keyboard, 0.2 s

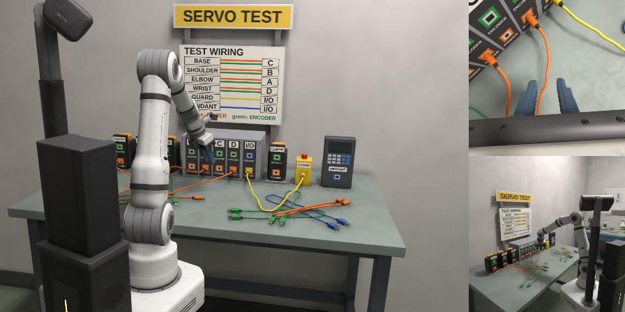R -87 430 1469, 33 90 29, 66 0 -75, 28. Base. Camera 557, 1 27 96, 100 -2 0

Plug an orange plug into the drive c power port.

> a29 r7 s29 e15
